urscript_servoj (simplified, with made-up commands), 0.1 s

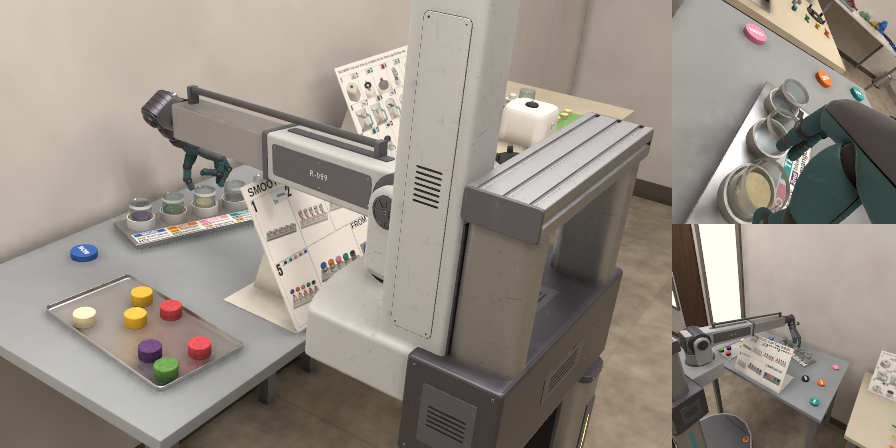R joints 11 85 297 -36 -94 105, 777 -249 91, 0 0 -100, -42 -91 0, 58, tips 15 11 122, 23 84 123, 7 83 123, -9 32 78, -18 32 70. Torso joints 711. Base. Camera -549 1120 914, 51 -74 -44, -80 -59 6
servoj([0.1838, 1.4816, 0.297, -0.6247, -1.6480, 1.8292])
rq_move(97)
set_thumb([0.015, 0.011, 0.122])
set_index([0.023, 0.084, 0.123])
set_middle([0.007, 0.083, 0.123])
set_ring([-0.009, 0.032, 0.078])
set_little([-0.018, 0.032, 0.070])
set_torso([0.711])
set_base([0.000, 0.000, 0.0000])

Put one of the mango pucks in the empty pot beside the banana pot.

servoj([0.1732, 1.5123, 0.289, -0.6249, -1.6788, 1.8200])
set_ring([-0.009, 0.031, 0.077])
